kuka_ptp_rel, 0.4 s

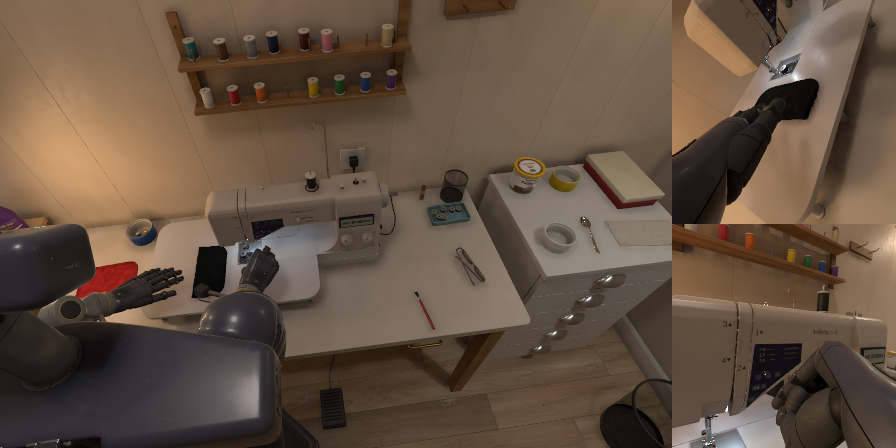R joints 10 -28 -28 123 -82 -34 103, 441 -168 923, 82 9 -57, 49 -63 60, 0, tips 21 44 80, 17 48 125, 6 44 74, -10 40 66, -22 39 60. L joints 34 -11 -26 128 30 -87 -49, 363 124 842, 15 -7 -99, -70 70 -15, 29, tips 56 -104 74, 27 -144 97, 4 -153 101, -18 -145 98, -40 -123 85. Torso joints 544. Base. Camera -173 -343 1749, 64 -5 -77, -12 -99 -4

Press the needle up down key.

R: PTP_REL {A1 1.97, A2 0.89, A3 -0.30, A4 -0.22, A5 4.87, A6 0.36, A7 9.49}
L: GRIP(29.2)
